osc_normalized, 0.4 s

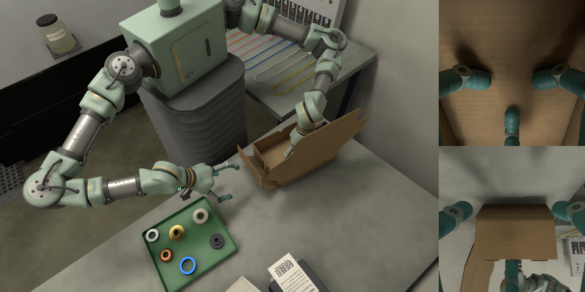R 367 -161 102, 21 69 -69, -73 58 36, 96, tips 0 -56 147, 49 28 146, -48 28 147. L 452 138 3, 0 0 -100, 97 23 0, 48, tips 0 31 133, 28 -16 133, -28 -16 133. Base. Camera 719 -405 869, -49 34 -80, 68 72 -12

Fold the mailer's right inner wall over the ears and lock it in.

[0.102, 0.243, -0.085, 0.003, 0.003, 0.009, -0.36, 0.000, 0.000, 0.000, 0.000, 0.000, 0.000, 0.000, 0.000, 0.000, 0.000, 0.000, 0.000, 0.000, 0.000, 0.000, 0.30, 0.000, 0.000, 0.000, 0.008, 0.007, 0.000, 0.000, 0.000, 0.000, 0.000, 0.000, 0.000]
